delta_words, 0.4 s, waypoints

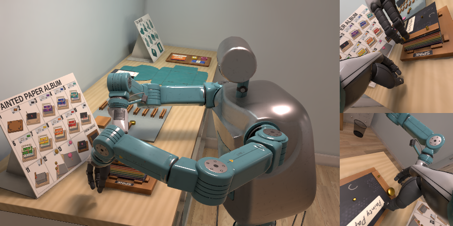R -106 610 1226, 0 100 0, 7 0 -100, 70, tips 16 4 125, 24 89 125, 6 91 125. L -155 669 1107, 0 100 0, 51 1 -86, 10, tips 15 -34 125, 21 -59 125, 4 -59 125. Base. Camera 717, 3 35 93, 100 -9 0

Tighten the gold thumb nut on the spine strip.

R down 8 away 2 cw 1 close 29t500514500i500487500m500484500 L right 0 open 1t500500499i500501500m501500500 B500499500
